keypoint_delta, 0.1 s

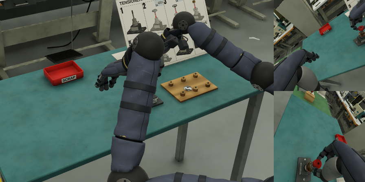R 64 739 1128, 1 100 0, -100 1 -9, 12, tips 16 28 124, 16 64 125, 6 45 63, -10 43 57, -22 41 52. L -22 624 865, 0 100 0, 67 0 -74, 96, tips 15 12 123, 21 -106 124, 4 -106 125, -13 -107 122, -28 -104 102. Base. Camera 852, 1 58 82, 100 -3 0

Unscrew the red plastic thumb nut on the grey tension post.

R500500500505499501495499500t500497500i500503500m500500500r500500500l500501499 L500500500
